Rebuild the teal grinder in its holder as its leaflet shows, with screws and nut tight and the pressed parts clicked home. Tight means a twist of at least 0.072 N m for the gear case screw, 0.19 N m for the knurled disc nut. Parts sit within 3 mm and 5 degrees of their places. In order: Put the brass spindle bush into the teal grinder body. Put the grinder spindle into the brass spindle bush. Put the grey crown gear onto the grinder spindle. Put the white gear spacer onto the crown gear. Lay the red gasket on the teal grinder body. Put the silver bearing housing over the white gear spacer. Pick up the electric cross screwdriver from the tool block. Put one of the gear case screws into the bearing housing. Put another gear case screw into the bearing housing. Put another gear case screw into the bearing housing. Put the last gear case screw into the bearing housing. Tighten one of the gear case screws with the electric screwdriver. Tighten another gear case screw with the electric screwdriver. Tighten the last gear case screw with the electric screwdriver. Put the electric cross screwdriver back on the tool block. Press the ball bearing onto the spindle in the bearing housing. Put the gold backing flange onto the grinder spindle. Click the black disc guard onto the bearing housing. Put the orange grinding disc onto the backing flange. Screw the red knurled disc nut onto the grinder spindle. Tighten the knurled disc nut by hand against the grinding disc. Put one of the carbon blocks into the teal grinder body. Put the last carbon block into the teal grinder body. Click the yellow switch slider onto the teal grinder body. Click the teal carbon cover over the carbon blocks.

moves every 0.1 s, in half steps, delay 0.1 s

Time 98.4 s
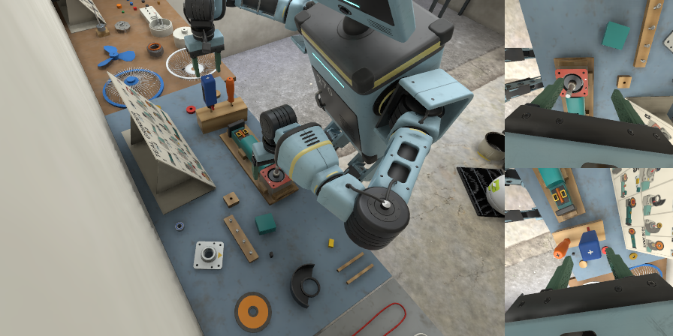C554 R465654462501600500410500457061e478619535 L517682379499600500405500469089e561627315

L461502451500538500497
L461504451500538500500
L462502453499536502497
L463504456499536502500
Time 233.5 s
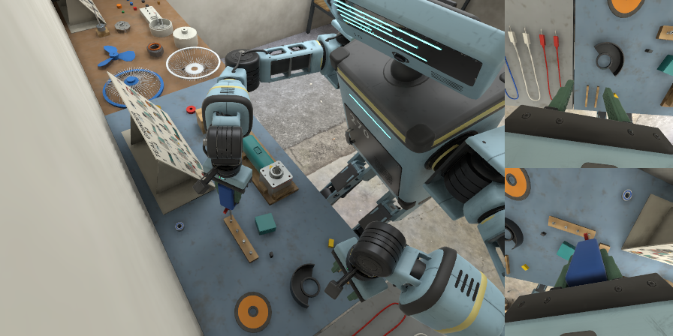C554 R488673354500600501411500545042e495628429 L556676299500600501460499591056e622626258

R501502498
hold
R502502501
hold
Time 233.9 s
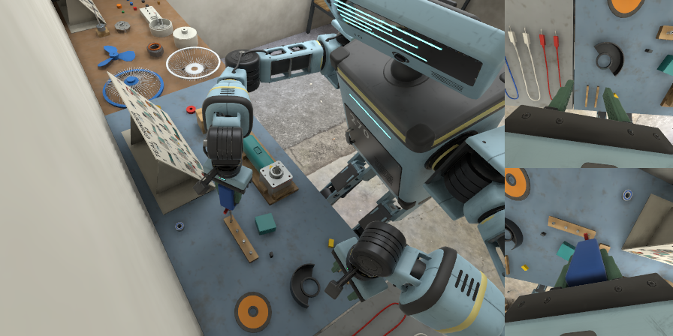C554 R488673354500600501411500545042e495628429 L556676299500600501460499591056e622626258

R500502500
hold
hold
hold
hold
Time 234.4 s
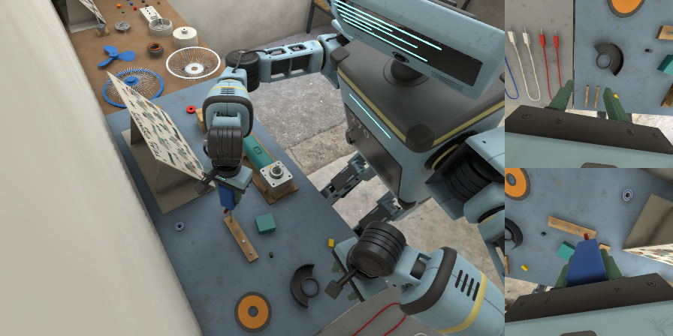C554 R488673354500600501411500545042e495628429 L556676299500600501460499591056e622626258

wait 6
R498502499
R497504501
R497504501
R497502501
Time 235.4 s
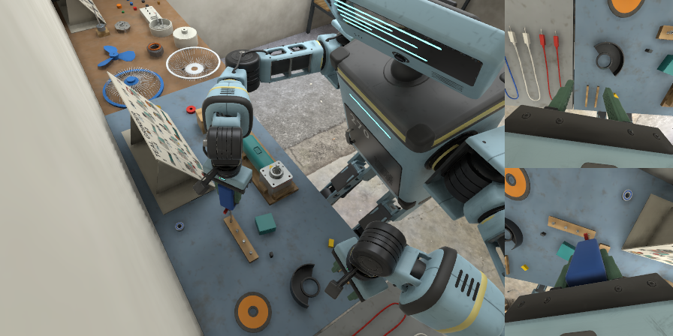C554 R487673354500600501411500545042e495628429 L556676299500600501460499591056e622626258

hold
R500500500
hold
R500498500
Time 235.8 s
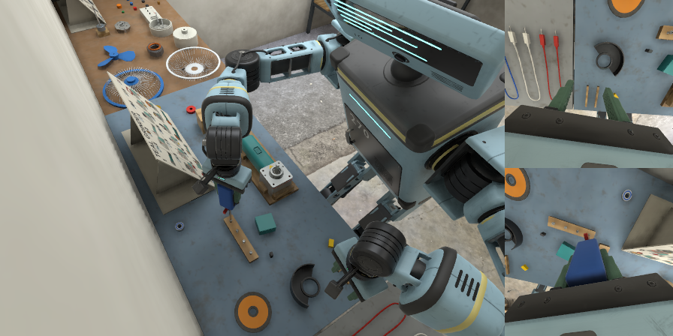C554 R487673354500600501410500545042e495628429 L556676299500600501460499591056e622626258

hold
R498496499
R500494500
R500494500
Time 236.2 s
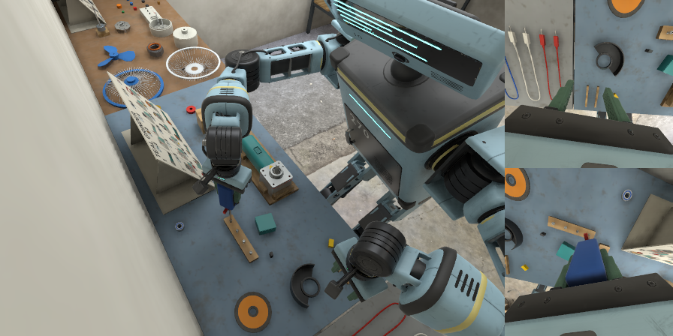C554 R487673354500600501411500545042e495628429 L556676299500600501460499591056e622626258

hold
hold
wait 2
R502494501
R502492501
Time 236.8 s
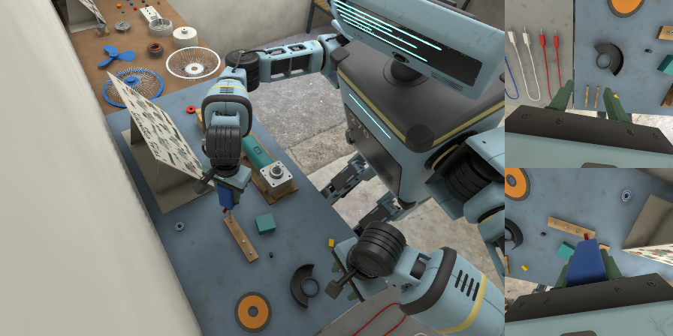C554 R487672354500600501411500545042e495628429 L556676299500600501460499591056e622626258

R500488500
R500484500
R501478503
R500472509
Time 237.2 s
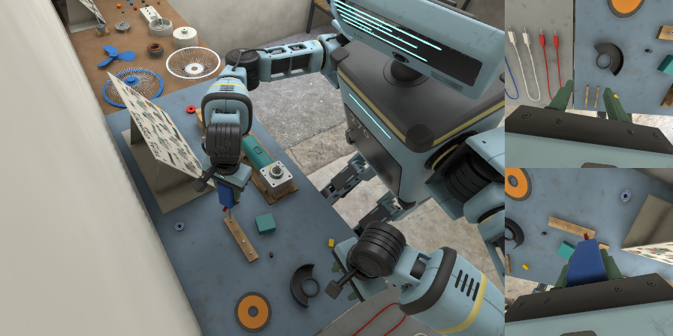C554 R487670354500600501411500545042e495627429 L556676299500600501460499591056e622626258

R495462520
R495456534 L499500502500500500503
R494454547e489470549 L496502503500496500500
R497454558e490458563 L490504506500492500493
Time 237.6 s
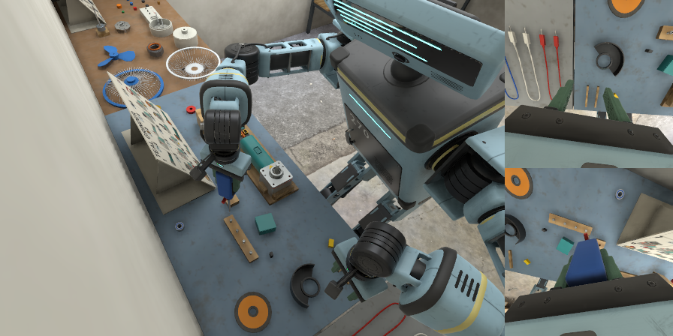C554 R486663358500600500411500545042e494623433 L556677299500600501460499591059e622626258

R494458572500500500500 L480506512500486500500
R489464581e492474580 L472510517500480500490
R485478588e496472589 L462516522500474500500
R486482591500500500500 L454518525500468500495
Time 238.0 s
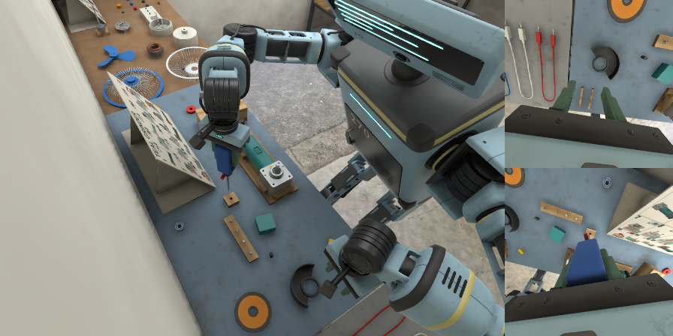C554 R485655373500600500411500545042e491617448 L552678301500600501450499587048e616626258

R487488593e503492593 L448522528500466500500
R486488595 L445526529500464500495
R483486596 L444524530499462502500
R484486594 L444520530499462502495e438502520
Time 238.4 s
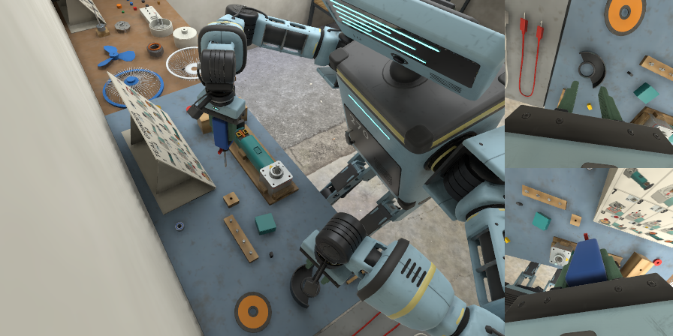C554 R482652390500600500411500545042e492614467 L543682306500600501433499574038e603629260

R486490591 L447522530500464500500
R488490587 L445522529500464500496
R489492576 L447524530500464500500
R490490559 L445522529499466502496
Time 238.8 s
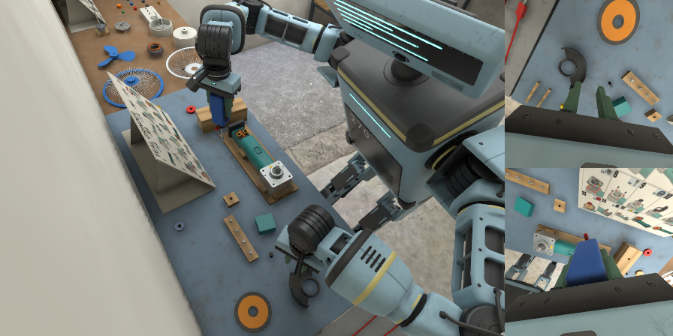C554 R479650411500600500411500545042e496615485 L531687312500600500415500552029e589630265

R492492539 L442526529499470502500
R496498523 L439530530500474500500
R499500511 L440536533500482500500
L441540536499488502497
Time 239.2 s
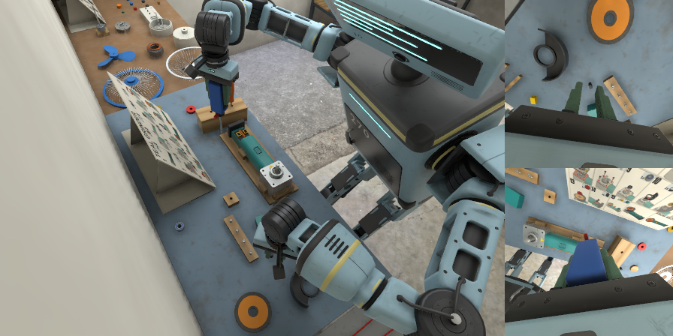C554 R477649422500600500411500545042e499616493 L517693320500600500404500528025e577633272

L447540532
L457536524
L469530515502500501500
L483524509
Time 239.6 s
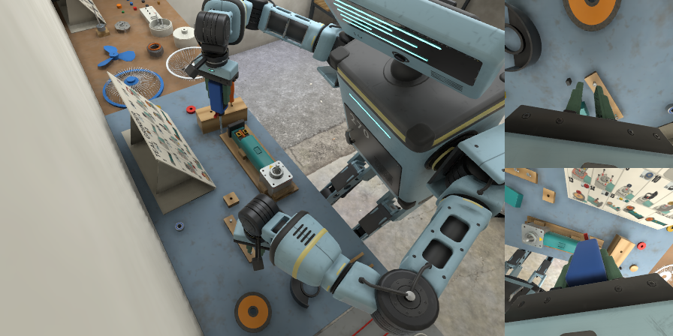C554 R477649423500600500411500545042e499616493 L505702326500600499403500523022e567638281

L491516504
L497510501
hold
hold
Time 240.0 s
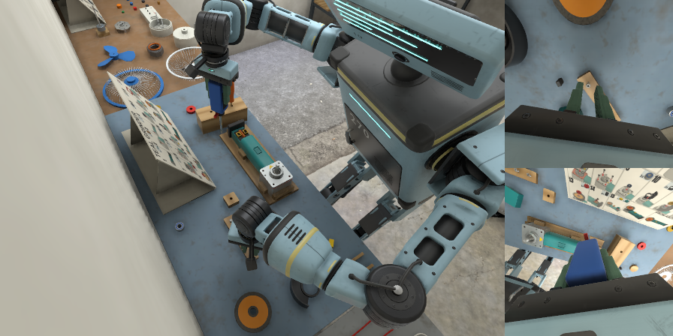C554 R477649423500600500411500545042e499616493 L503706328500600500403500523022e565640283

hold
L500502500
L501504503500500500503
L503508504
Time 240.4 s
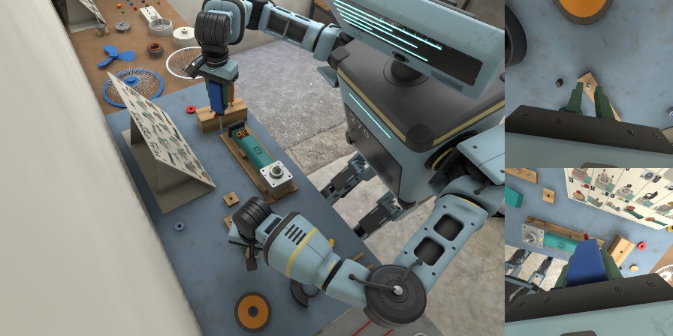C554 R477649423500600500411500545042e499616493 L503706327500600500403500523022e565640283

L503512504500500500495e497498501
L501514503
L499512502
L500510500
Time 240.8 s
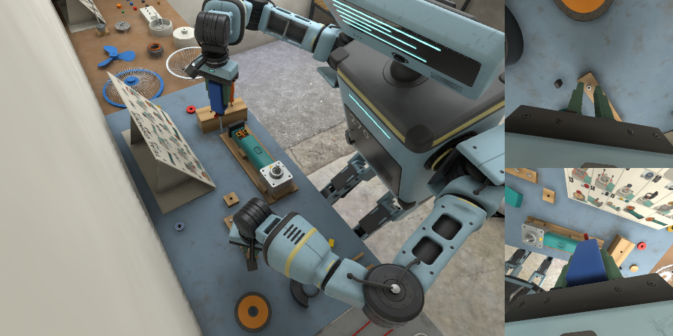C554 R477649423500600500411500545042e499617493 L503709328500600500403500523020e564641283

L502508501
hold
R500498500
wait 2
L500500500500500500496
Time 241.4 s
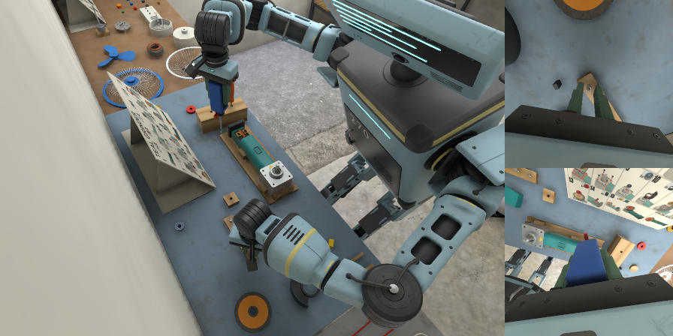C554 R477649423500600500411500545042e499617493 L503710328500600500403500523020e564641284

hold
L500500500500500500496
hold
L500500500500500500497
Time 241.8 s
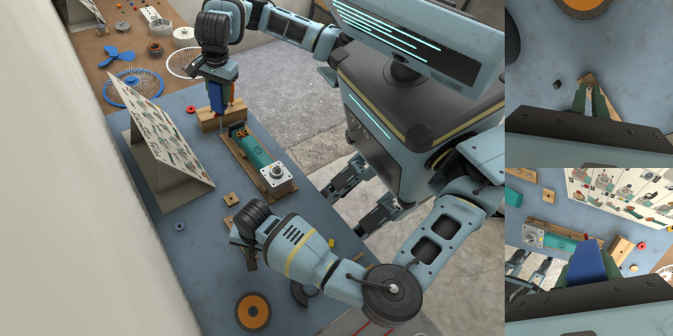C554 R477649423500600500411500545042e499617493 L503710328500600500403500523012e564642284

hold
L500500500500500500497
hold
hold
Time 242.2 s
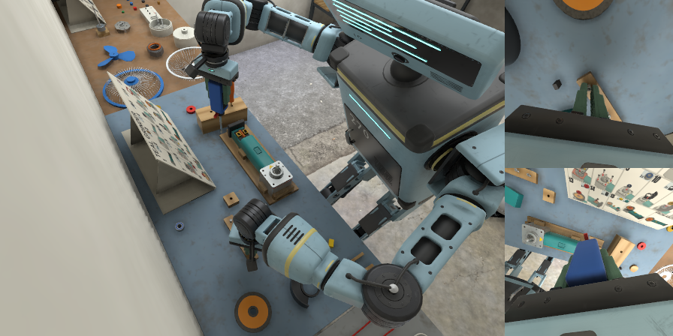C554 R477649423500600500411500545042e499617493 L503710328500600500403500523008e564642284

hold
L501498498
L503494499
L502488501
L502482501
L503470504
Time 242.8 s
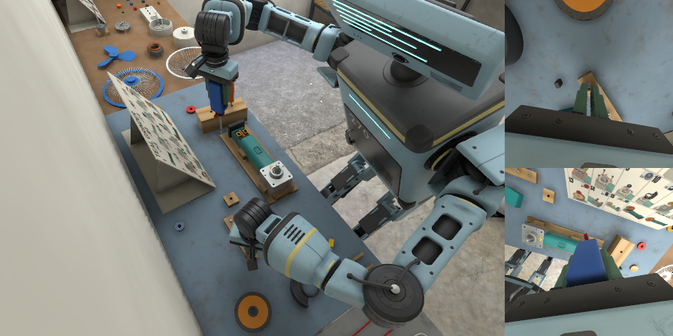C554 R477649423500600500411500545042e499617493 L503708328500600500403500523008e565641283

L504460509
L505450519
L511448529
L515452543
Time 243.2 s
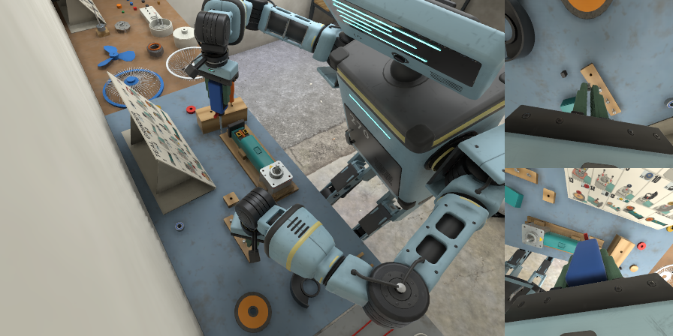C554 R477649423500600500411500545042e499617493 L504699331500600500403500523008e564637283

L520460555
L523470566
L524480571
L526486576
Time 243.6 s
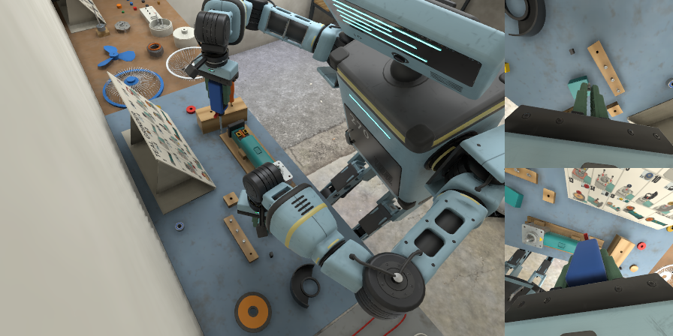C554 R477649423500600500411500545042e499617493 L509691344500600500403499523008e561633286

L526488576
L528488577
L527488579
L527490579
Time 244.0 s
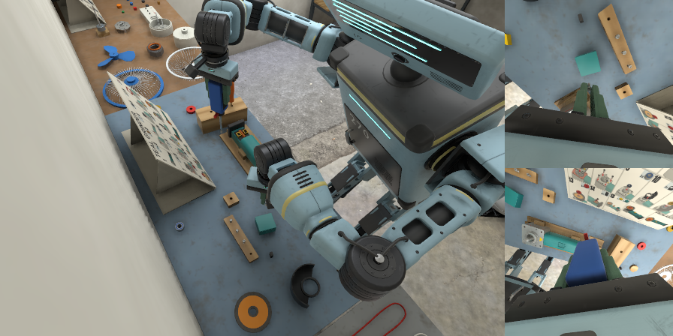C554 R477649423500600500411500545042e499617493 L514689358500600500403500523008e555633293

L526492576
L523498566
L516506553
L512514536
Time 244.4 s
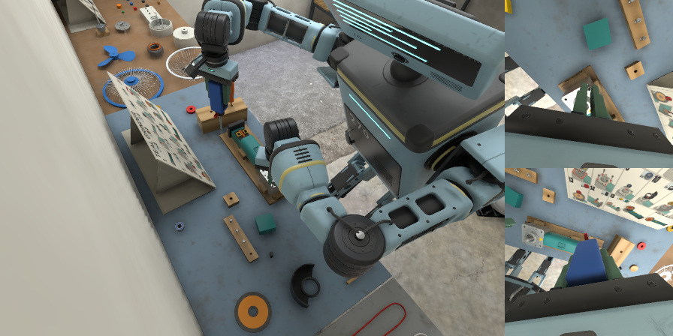C554 R477649423500600500411500545042e499617493 L520687376500600500403500523008e549632303

L509516521
L506518510
L502518505
L499512502
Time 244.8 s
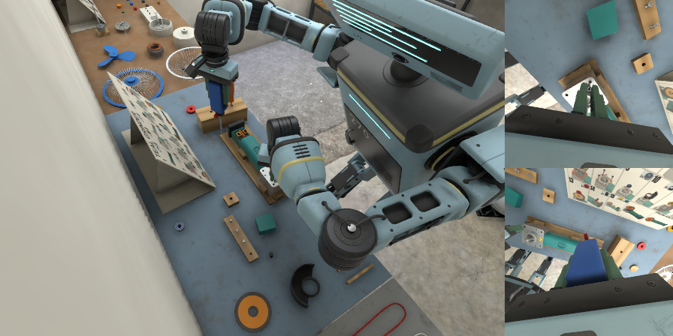C554 R477649423500600500411500545042e499617493 L521691380500600500403500523008e547634307

L498506499
hold
hold
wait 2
L500502500
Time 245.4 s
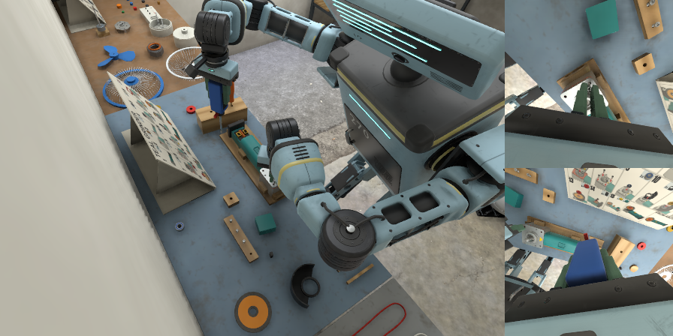C554 R477649423500600500411500545042e499617493 L521692380500600500403500523008e547635308

L500504500
L500504500
L500504500
L500506500
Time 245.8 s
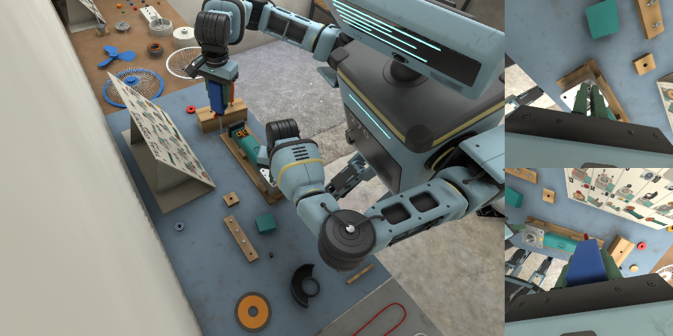C554 R477649423500600500411500545042e499617493 L521693380500600500403500523008e547636308

L500506500
L500506500
L500504500
L500504500
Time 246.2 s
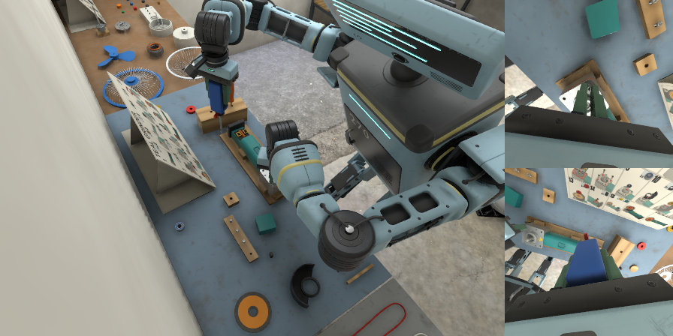C554 R477649423500600500411500545042e499617493 L521694380500600500403500523008e547636308

L501504498
L501506498
L500506500
hold
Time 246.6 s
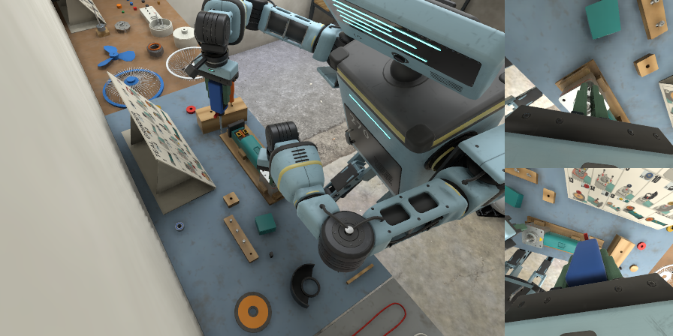C554 R477649423500600500411500545042e499617493 L521696380500600500403500523008e548637308

L500504500
L500504500
hold
hold
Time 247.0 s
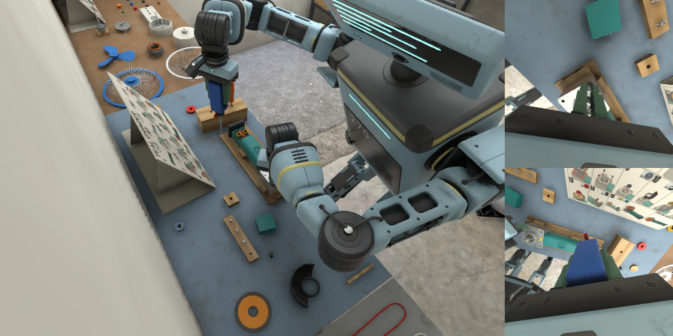C554 R477649423500600500411500545042e499617493 L521696380500600500403500523008e547638308

hold
L500500500
hold
hold
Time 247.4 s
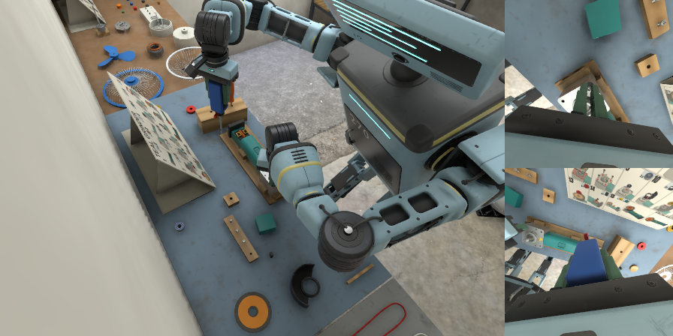C554 R477649423500600500411500545042e499617493 L521696380500600500403500523008e547638308

hold
hold
L500500500500500500507
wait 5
L500496500
